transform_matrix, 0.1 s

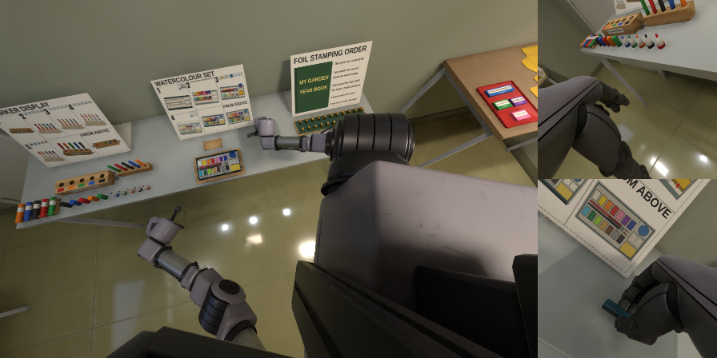R 328 -586 24, 0 0 -100, 46 -89 0, 8, tips 15 35 124, 21 59 125, 5 58 125, -11 40 65, -27 38 58. L 622 -23 60, 0 0 -100, -100 0 0, 96, tips 15 12 123, 26 -105 124, 5 -106 125, -16 -106 122, -40 -102 103. Base. Camera 170 -51 887, 6 -31 -95, -98 -19 0
right matrix: 0.890 0.456 0.002 0.328 0.456 -0.890 0.002 -0.586 0.003 0.000 -1.000 0.024; gripper: 0.008; thumb: 0.015 0.035 0.124; index: 0.021 0.059 0.125; middle: 0.005 0.058 0.125; ring: -0.011 0.040 0.065; little: -0.027 0.038 0.058
left matrix: 0.000 -1.000 0.000 0.622 -1.000 0.000 0.000 -0.023 0.000 0.000 -1.000 0.060; gripper: 0.096; thumb: 0.015 0.012 0.123; index: 0.026 -0.105 0.124; middle: 0.005 -0.106 0.125; ring: -0.016 -0.106 0.122; little: -0.040 -0.102 0.103
base: 0.000 0.000 0.000

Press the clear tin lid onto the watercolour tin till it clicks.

right matrix: 0.890 0.456 0.002 0.328 0.456 -0.890 0.002 -0.587 0.003 0.000 -1.000 0.024; gripper: 0.000; thumb: 0.016 0.050 0.119; index: 0.020 0.051 0.122; middle: 0.005 0.052 0.121; ring: -0.011 0.040 0.062; little: -0.027 0.038 0.056
